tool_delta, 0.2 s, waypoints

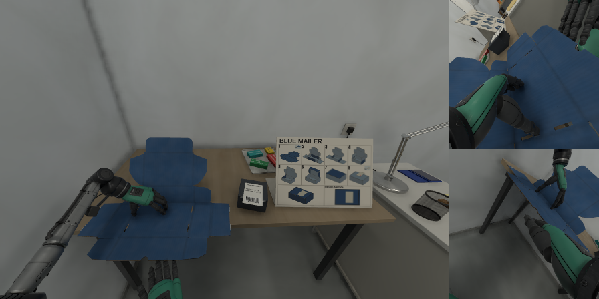R -162 591 145, -9 98 15, -51 -17 84, 28, tips 55 104 74, 26 141 100, 4 153 102, -17 144 98, -40 123 85. L -295 525 396, 1 99 12, -99 2 -12, 96, tips 14 11 123, 21 -104 125, 4 -104 124, -13 -105 121, -27 -101 104. Base. Camera 1289, 1 50 87, 100 -1 0

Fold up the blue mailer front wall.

R503518475502500500499t500500500i501502497m500500501r500501499l500500500 L503501515499502500500t500498501i500500500m500499501r500500500l500498499 B500500500
